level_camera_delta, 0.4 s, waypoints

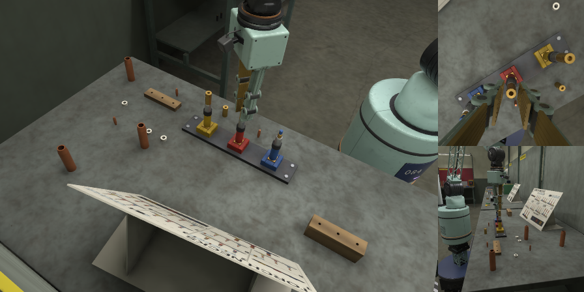R 100 536 585, 0 100 0, -32 0 95, 27. Base. Camera 699, 5 76 65, 100 -6 0

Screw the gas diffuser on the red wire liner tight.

R500500500500423500500 B500500500
